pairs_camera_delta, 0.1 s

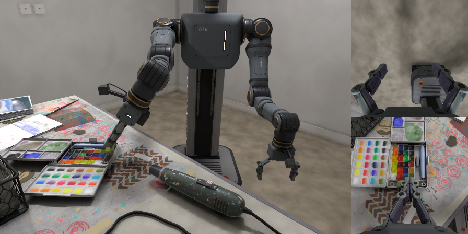R -182 72 699, -56 75 35, 4 -39 92, 0. L 367 228 926, 0 91 41, -100 -1 3, 106. Camera 1140, 0 -91 -41

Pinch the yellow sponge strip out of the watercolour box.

R: position x=+0 y=-20 z=-9 rotation rx=+0.0 ry=+0.0 rz=+0.1 | L: position x=+0 y=+0 z=+0 rotation rx=-0.1 ry=+0.0 rz=+0.0
